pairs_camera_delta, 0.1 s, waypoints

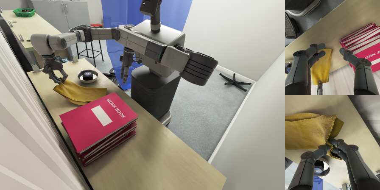R -503 -84 780, -6 74 67, -100 0 -9, 0, tips 0 -12 145, 12 1 146, -12 3 146. L -110 -99 761, -23 84 49, 18 54 -82, 36, tips 0 27 146, 12 -26 147, -12 -26 147. Camera 633, 11 -74 -67

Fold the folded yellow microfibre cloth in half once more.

R: position x=+0 y=+0 z=+0 rotation rx=+0.0 ry=+0.3 rz=-0.3 grip=+1 thumb thumb_x=+0 thumb_y=+29 thumb_z=-17 index index_x=+0 index_y=-21 index_z=-13 middle middle_x=+0 middle_y=-20 middle_z=-12 | L: position x=+0 y=+0 z=+0 thumb thumb_x=+0 thumb_y=+0 thumb_z=+0 index index_x=+0 index_y=+0 index_z=+0 middle middle_x=+0 middle_y=+0 middle_z=+0
